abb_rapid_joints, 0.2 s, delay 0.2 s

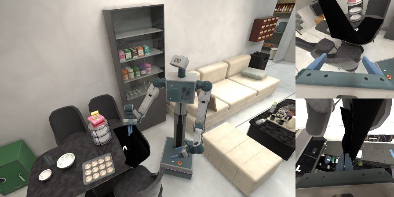R joints 41 22 105 36 -97 153, 707 -322 1285, 70 23 -68, -53 80 -28, 3. L joints 35 -5 78 54 -102 -90, 665 27 1099, 1 -83 -56, -94 19 -29, 110. Torso joints 915. Camera 1448 114 2162, -79 -28 -55, -28 96 -8
T_ROB_R: MoveAbsJ [41.4,22.3,104.8,35.5,-97.5,152.6], vmax, fine, tool0;
T_ROB_R: g_MoveTo 2.6;
T_ROB_L: MoveAbsJ [35.2,-4.6,78.5,53.6,-101.9,-89.9], vmax, fine, tool0;
T_ROB_L: g_MoveTo 110.0;
Set_torso [915.4];

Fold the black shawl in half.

T_ROB_R: MoveAbsJ [41.5,22.0,104.9,35.3,-97.6,152.8], vmax, fine, tool0;
T_ROB_R: g_MoveTo 0.4;
